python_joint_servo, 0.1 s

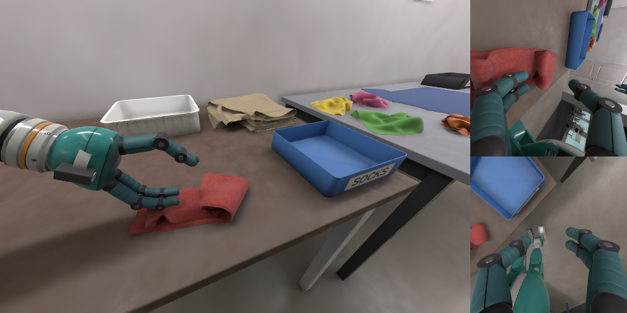R joints 114 86 -95 108 -68 86 -37, 415 -316 281, 0 1 -100, -20 -98 -1, 55, tips 0 -37 145, 12 35 147, -12 35 147. L joints 47 80 -72 125 -83 8 -36, 374 133 76, 33 -78 -53, 22 -48 85, 63, tips 0 41 146, 12 -40 147, -12 -39 147. Torso joints 484. Base. Head 8 35. Camera 195 12 258, 81 11 -57, 14 -99 0
right.servo_j([1.981, 1.505, -1.662, 1.884, -1.193, 1.501, -0.641])
right.gripper.move(0.055)
right.move_thumb(0.000, -0.037, 0.145)
right.move_index(0.012, 0.035, 0.147)
right.move_middle(-0.012, 0.035, 0.147)
left.servo_j([0.813, 1.389, -1.260, 2.179, -1.441, 0.148, -0.622])
left.gripper.move(0.063)
left.move_thumb(0.000, 0.041, 0.146)
left.move_index(0.012, -0.040, 0.147)
left.move_middle(-0.012, -0.039, 0.147)
torso.move(0.484)
base.move(0.000, 0.000, 0.000)
head.move(0.139, 0.611)

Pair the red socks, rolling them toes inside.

right.servo_j([1.981, 1.505, -1.662, 1.884, -1.193, 1.501, -0.642])
right.move_thumb(0.000, -0.037, 0.146)
left.servo_j([0.962, 1.378, -1.341, 2.201, -1.736, 0.260, -0.269])
left.gripper.move(0.065)
left.move_thumb(0.000, 0.042, 0.146)
left.move_middle(-0.012, -0.040, 0.147)
